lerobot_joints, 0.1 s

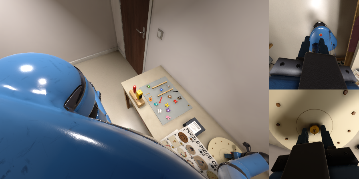R joints 50 29 47 0 -76 116, 408 -603 57, 0 0 -100, -25 97 0, 37. L joints 62 -8 122 0 -113 -22, 219 471 196, 0 0 -100, 64 -77 0, 26. Torso joints 828. Base. Camera 89 35 938, 45 27 -85, 52 -86 0
{"right_j1.pos": 49.7, "right_j2.pos": 28.9, "right_j3.pos": 47.3, "right_j4.pos": -0.1, "right_j5.pos": -76.2, "right_j6.pos": 115.9, "right_grip.pos": 39, "left_j1.pos": 61.5, "left_j2.pos": -8.3, "left_j3.pos": 121.6, "left_j4.pos": 0.1, "left_j5.pos": -113.3, "left_j6.pos": -21.6, "left_grip.pos": 28, "t1.pos": 827.7, "forward.pos": 0.0, "left.pos": 0.0, "turn_left.pos": 0.0}

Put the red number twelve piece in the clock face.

{"right_j1.pos": 49.2, "right_j2.pos": 26.7, "right_j3.pos": 56.5, "right_j4.pos": -0.1, "right_j5.pos": -83.4, "right_j6.pos": 113.8, "right_grip.pos": 39, "left_j1.pos": 61.6, "left_j2.pos": -8.2, "left_j3.pos": 121.5, "left_j4.pos": 0.1, "left_j5.pos": -113.3, "left_j6.pos": -21.7, "left_grip.pos": 28, "t1.pos": 827.7, "forward.pos": 0.0, "left.pos": 0.1, "turn_left.pos": 0.0}
